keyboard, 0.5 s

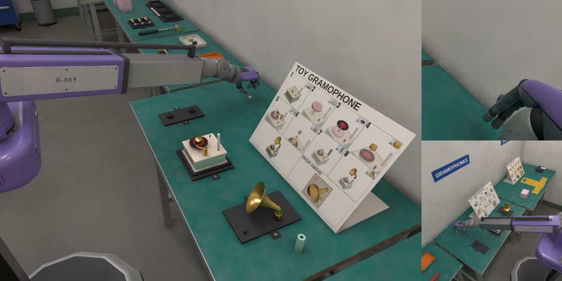R 151 635 1142, 27 93 24, 77 -36 53, 28, tips 15 26 122, 24 69 123, 6 69 123, -9 31 78, -18 32 70. Base. Camera 692, 0 62 79, 100 1 0

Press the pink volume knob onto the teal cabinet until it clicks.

> d6 f29 w4 k12 j13 z2
